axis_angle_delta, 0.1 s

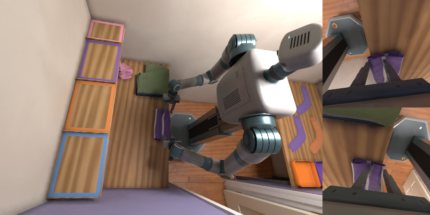R 324 -70 34, 1 46 -89, -100 -1 -2, 52. L 323 136 33, 2 -48 -88, 100 0 2, 52. Base. Camera 577 339 1202, -16 -35 -92, -98 -1 17

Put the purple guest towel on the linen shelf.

right position: -0.7 0.3 0.2; rotation: -0.42 -0.91 0.00 2.1
left position: -0.5 -0.2 0.2; rotation: -0.42 -0.91 0.00 2.1
base: 0.0 0.0 0.0
